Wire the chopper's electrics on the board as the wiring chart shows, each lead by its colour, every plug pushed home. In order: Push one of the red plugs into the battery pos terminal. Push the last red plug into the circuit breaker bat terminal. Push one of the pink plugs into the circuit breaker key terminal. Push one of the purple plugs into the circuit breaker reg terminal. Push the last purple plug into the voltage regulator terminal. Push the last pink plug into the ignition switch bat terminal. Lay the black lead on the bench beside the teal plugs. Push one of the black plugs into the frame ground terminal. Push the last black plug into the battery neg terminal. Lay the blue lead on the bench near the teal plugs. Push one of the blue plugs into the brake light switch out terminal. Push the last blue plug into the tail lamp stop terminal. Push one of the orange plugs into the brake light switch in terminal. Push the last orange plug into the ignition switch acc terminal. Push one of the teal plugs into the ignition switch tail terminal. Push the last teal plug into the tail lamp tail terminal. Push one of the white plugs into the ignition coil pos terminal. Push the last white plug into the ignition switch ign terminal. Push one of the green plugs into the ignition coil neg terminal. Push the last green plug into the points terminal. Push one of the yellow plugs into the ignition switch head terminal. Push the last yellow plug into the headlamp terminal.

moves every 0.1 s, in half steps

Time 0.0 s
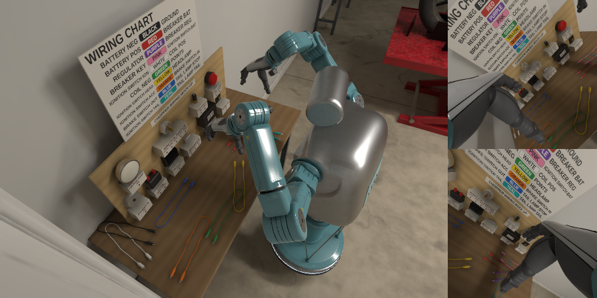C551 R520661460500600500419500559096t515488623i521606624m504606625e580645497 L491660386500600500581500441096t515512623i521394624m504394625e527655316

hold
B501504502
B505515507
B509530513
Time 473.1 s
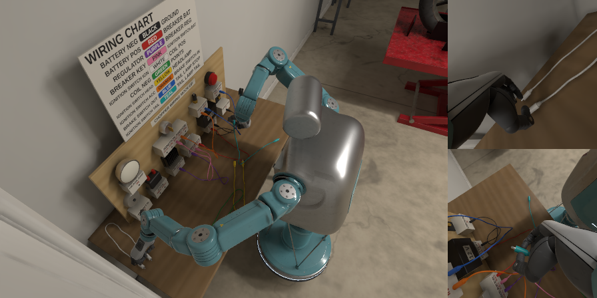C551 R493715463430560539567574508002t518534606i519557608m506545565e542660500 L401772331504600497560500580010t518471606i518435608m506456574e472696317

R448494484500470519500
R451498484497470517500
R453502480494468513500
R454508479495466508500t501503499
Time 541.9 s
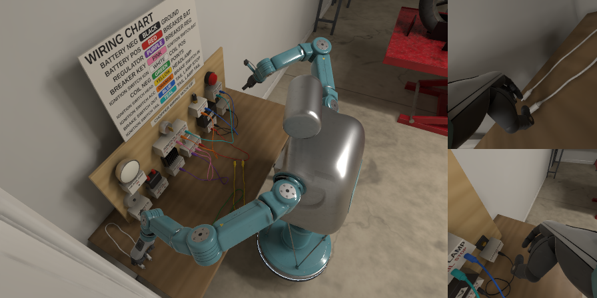C551 R512716526436576498542538583010t517529607i518565608m507543574e599671532 L401772331504600497560500580010t518471606i518435608m506456574e472696317

R559512530472496515500
R564522530471494513500
R569534533469492512500
R572540535468492513500
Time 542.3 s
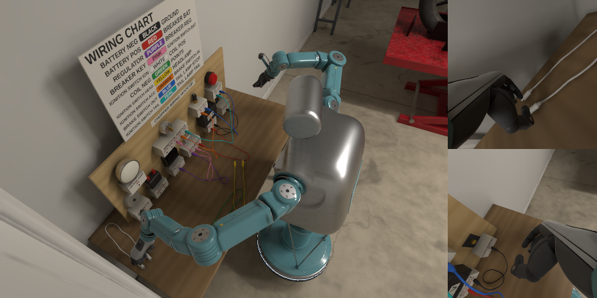C551 R527721533428565477532561572010t517529607i518565608m507543574e621689532 L401772331504600497560500580010t518471606i518435608m506456574e472696317

R576546538471494513500
R577548539472494511500
R577550536473494509500
R573552534475494510500
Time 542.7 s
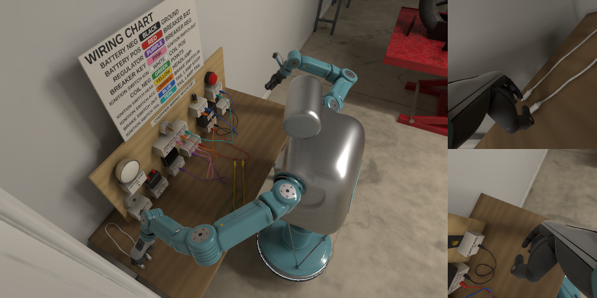C551 R543731540424552461523577559010t517529607i518565608m507543574e638709523 L401772331504600497560500580010t518471606i518435608m506456574e472696317

R565546531478496510500
R558540529480496509500
R545530523485496505500e515528476
R533522516489498503500
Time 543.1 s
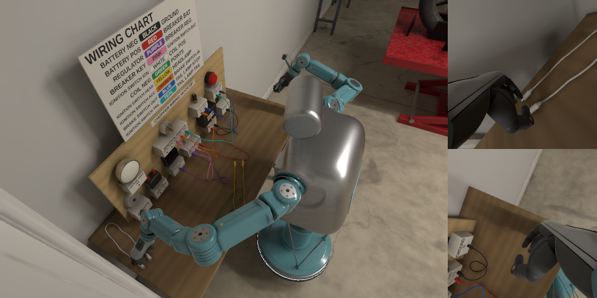C551 R554738545423542453517586549010t517529607i518565608m507543574e644718516 L401772331504600497560500580010t518471606i518435608m506456574e472695317

R516510508
hold
R500500500500500500500
hold
L500500500
L501504503
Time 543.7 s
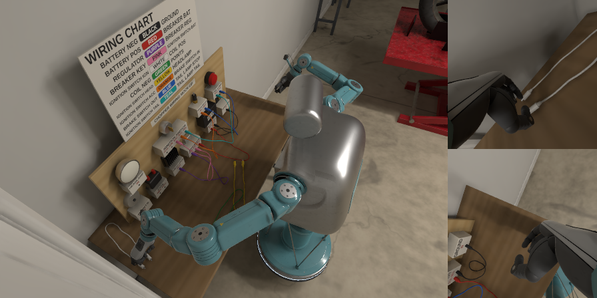C551 R556739546422541452516587547010t517529607i518565608m507543574e645719515 L401772331504600497560500580010t518471606i518435608m506456574e472695317

L501510503500502500500
L500516504500504500500
L498520503500504500500e500516500
L499524502500506500500
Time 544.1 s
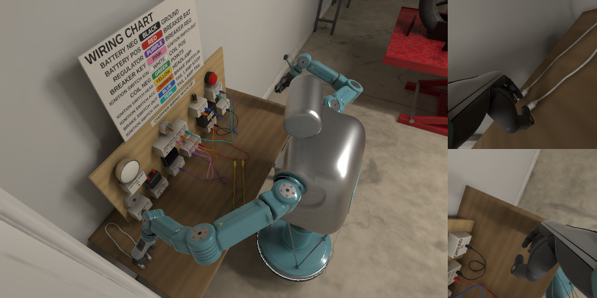C551 R556739546423541452516587547010t517529607i518565608m507543574e645719515 L401775332504600497562500578010t518471606i518435608m506456574e472697318

L500526500
L500524500500504500500
L501522498
L503518499
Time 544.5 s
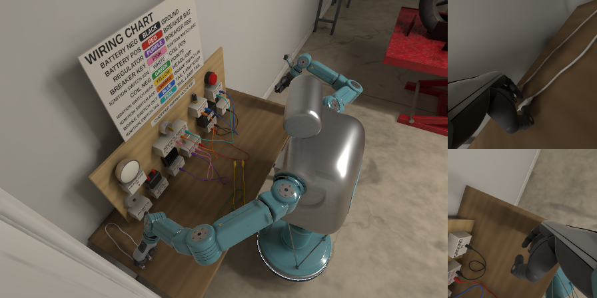C551 R556739546423541452516587547010t517529607i518565608m507543574e645719515 L401780332504600497564500577010t518471606i518435608m506456574e472699318

L502514501
hold
hold
hold
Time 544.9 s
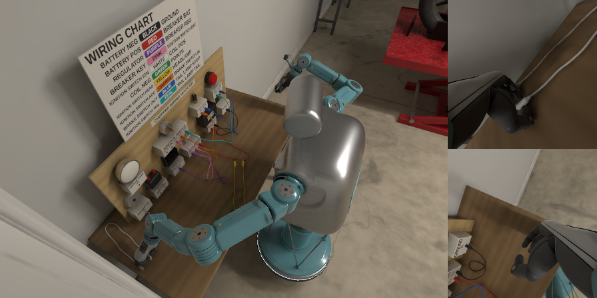C551 R556739546422541452516587547010t517529607i518565608m507543574e645719515 L401782332504600497564500577010t518471606i518436607m506456574e471700319

Lt500496500i500503501
Lt500495500i500504501
Li500504501
Lt500497500i501505500
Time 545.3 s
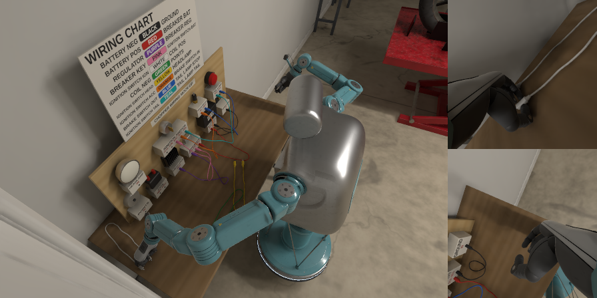C551 R556739546422541452516587547010t517529607i518565608m507543574e645719515 L401782332504600497564500577005t518467606i518439608m506456574e472700319

Li501505500
Lt500498500i501505500
Lt500500499i500501499
Lt501497497i501504497m500500497
